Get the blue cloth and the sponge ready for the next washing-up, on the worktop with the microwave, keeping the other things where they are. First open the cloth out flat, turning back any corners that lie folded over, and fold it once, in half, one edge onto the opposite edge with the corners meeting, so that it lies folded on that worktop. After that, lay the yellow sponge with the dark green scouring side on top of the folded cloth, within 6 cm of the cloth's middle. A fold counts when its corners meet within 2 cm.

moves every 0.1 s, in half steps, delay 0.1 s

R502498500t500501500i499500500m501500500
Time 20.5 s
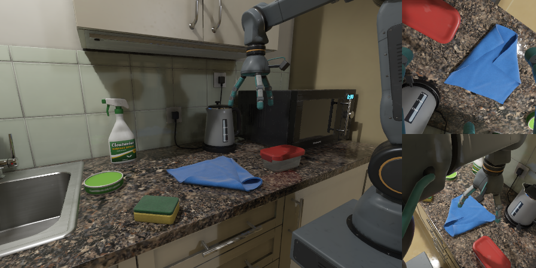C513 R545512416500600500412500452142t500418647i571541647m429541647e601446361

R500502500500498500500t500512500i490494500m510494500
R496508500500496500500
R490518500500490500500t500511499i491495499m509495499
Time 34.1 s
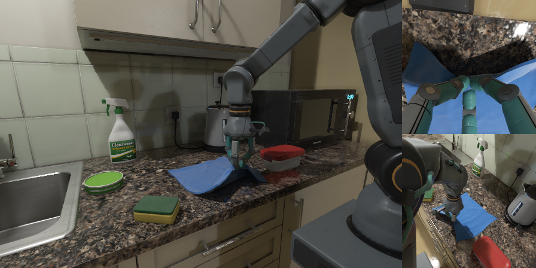C513 R527554393500600499400500493003t500492648i507505647m490507645e586449363

R456462569
R454476573
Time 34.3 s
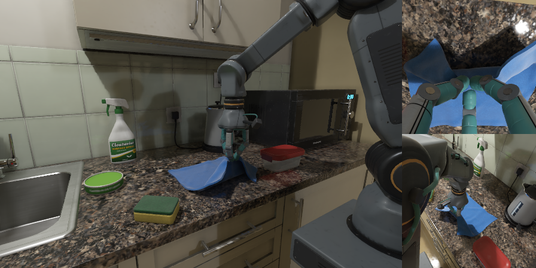C513 R522549400500600499400500493003t500492648i507505647m490507645e583451366

R452492575
R452508577
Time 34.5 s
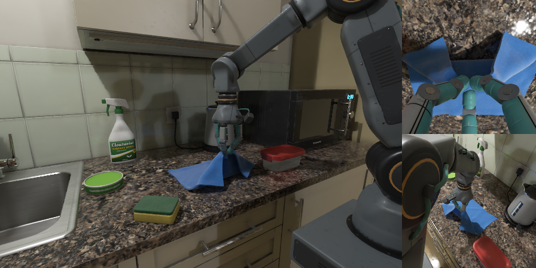C513 R518548406500600499400500493003t500492648i507505647m490507645e579453370

R452520575
R454532573
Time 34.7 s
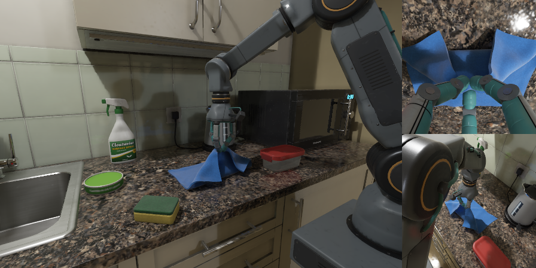C513 R514549413501600499400501493003t500492648i507505647m490507645e574456374

R456540569
R460546563
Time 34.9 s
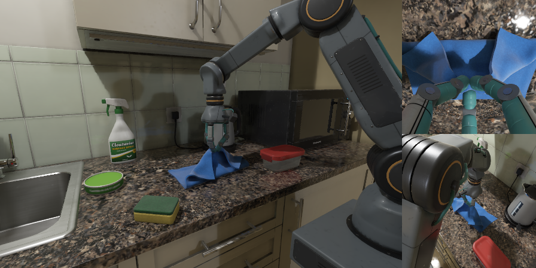C513 R510552417501600499400501493003t500492648i507505647m490507645e569459379

R464550557
R471552545
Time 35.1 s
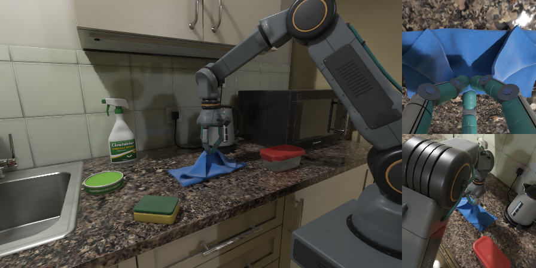C513 R506557424501600499400501493003t500492648i507505647m490507645e565463383

R479550535
R485546526
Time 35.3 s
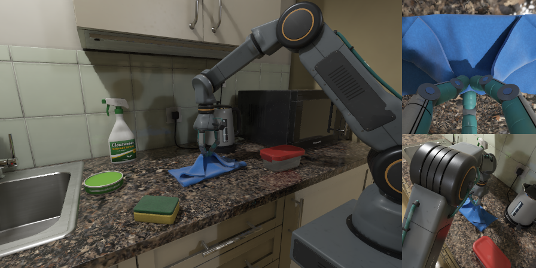C513 R504560426501600499400501493003t500492648i507505647m490507645e562467386

R489538520
R494524512
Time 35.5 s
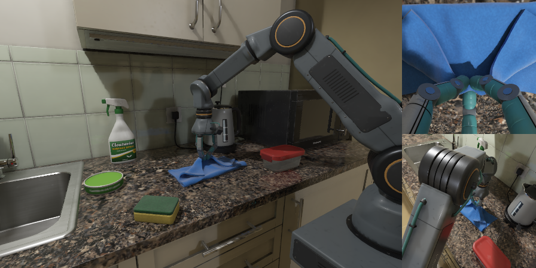C513 R503565429501600499400501493003t500492648i507505647m490507645e560469388

hold
hold
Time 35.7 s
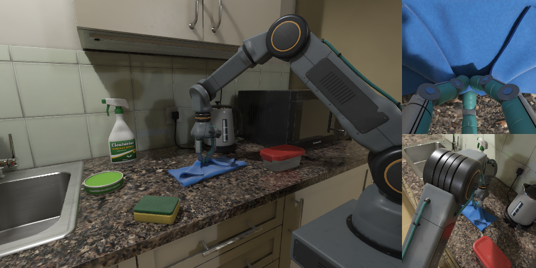C513 R502567430501600499400500493003t500492648i507505647m490507645e559470388

hold
Rt500527481i469481473m527484479
R502498500t500509495i484490489m513492493
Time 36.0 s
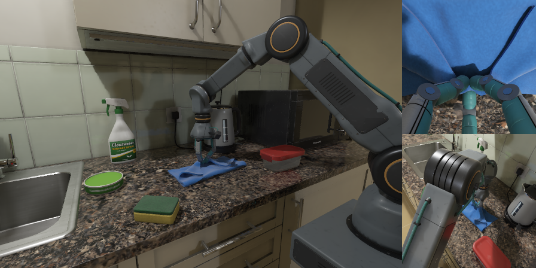C513 R502567430500600499400500493004t500492648i507505648m489507645e559470388

Rt500466506i527515506m473515508
Rt500434502i552529503m444532503
Rt500430498i560534499m443533501
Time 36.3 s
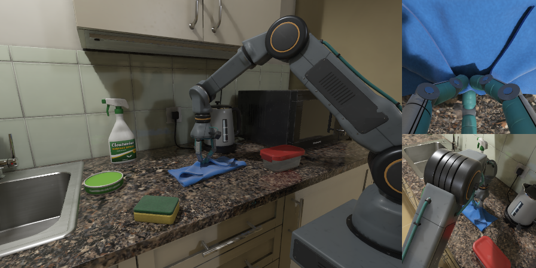C513 R502567430500600500400500493025t500478652i515509650m481511650e559470388

Ri544525494m463522495
Rt500482494i528516491m482510494
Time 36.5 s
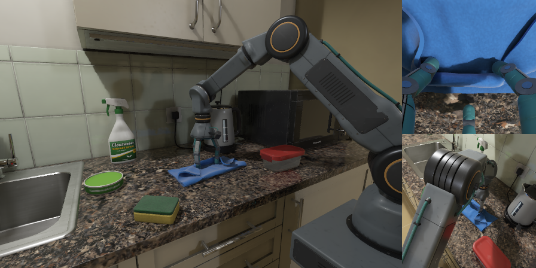C513 R502567430500600500400500493121t500428650i555532652m440535651e559470388

Rt500494498i511506496m493504497
Rt500498499i504502498
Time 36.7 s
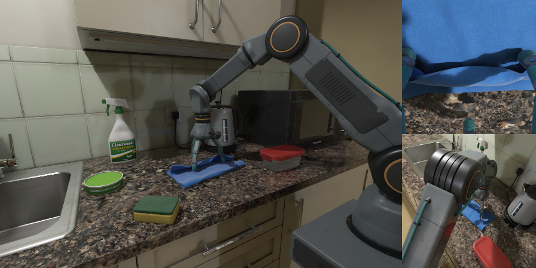C513 R502567430500600500400500493142t500419647i570540647m432540648e559470388

Ri499500500
hold
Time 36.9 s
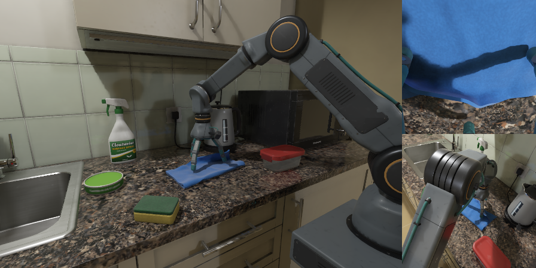C513 R502567430500600500400500493142t500417647i572541646m430541647e559470388

R500498502t500505500i495497501m504498500
R494494512t500513500i489493500m510494499
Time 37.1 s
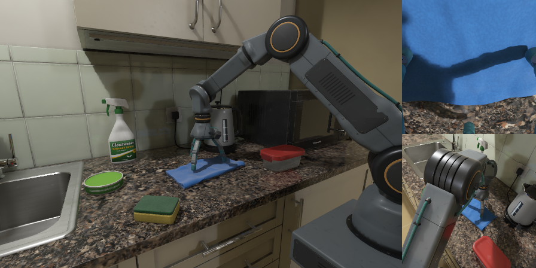C513 R502567430500600500400500493142t500417646i571541646m430541647e559470388

R485488526i489493500
R481464529t500510500i490494500m509495500
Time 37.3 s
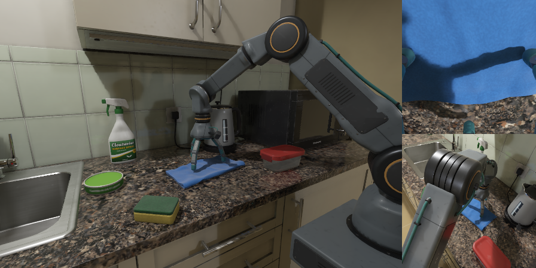C513 R501566431500600500400500493126t500428647i561535647m438535647e558471389

R483438522t500507500i490494500m510494500
R480428485502502502500t500506500i490495500m511494500
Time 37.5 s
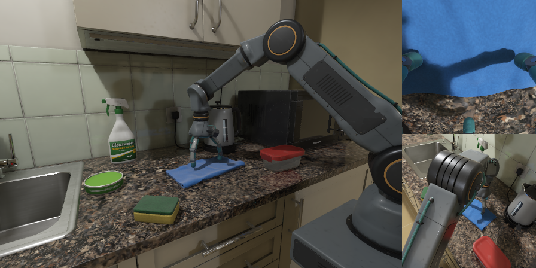C513 R499564434500600499400500493120t500432647i558533647m441534647e558471390

R474434443502506502500t500505500i496498500m504498500
R467458405500508500500t500506500i497498500m504498500
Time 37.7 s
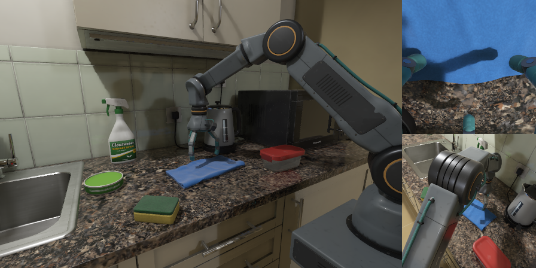C513 R497556431500600500400500494105t500436647i551530647m449530647e559469387

R463480381500510500500t500503500i499499500m501499500
R464496371500510500500t500503501i489494500m512493500
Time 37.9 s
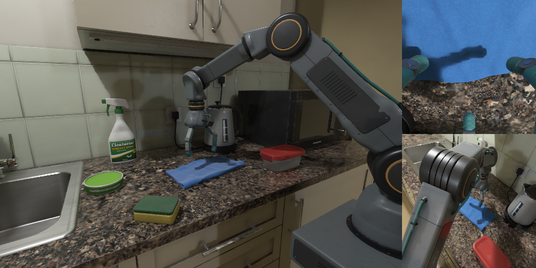C513 R494554421500600500400500497102t500439647i551529647m449529647e558467382

R464500367500512500500t500501500i499499500m501499500
R464502367498512500500t500505500i494497500m506496500
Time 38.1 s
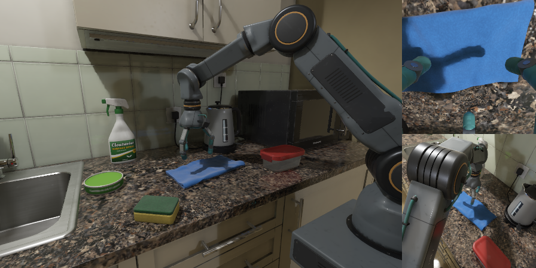C513 R491554413500600501400500500095t500440647i546527647m454527647e557466376

R464502367498512500500t500503499i504502500m496502500
R464502367498510502500m497502500
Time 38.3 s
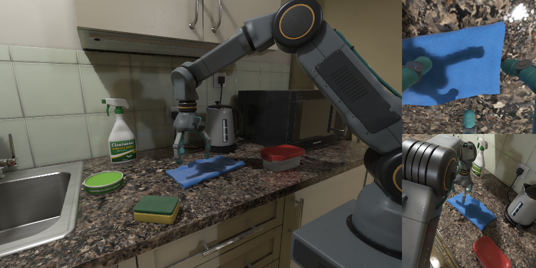C513 R488554401500600500400500503093t500442647i546526647m454526647e556465371

R464502367498510502500
R462502369498510500500
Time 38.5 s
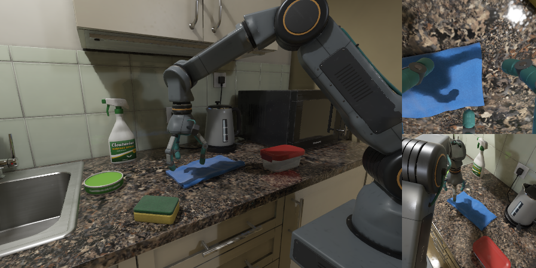C513 R485555390500600500400500506096t500443646i548528647m452528647e555465366

R462502369500512500500
R464504373500512500500
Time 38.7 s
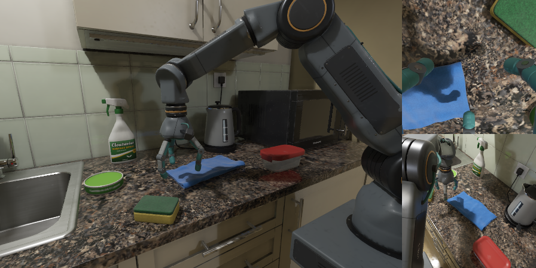C513 R481555379500600500400500510097t500443646i549528647m451528647e553465361

R467502379500510502500
R473502401498508502500
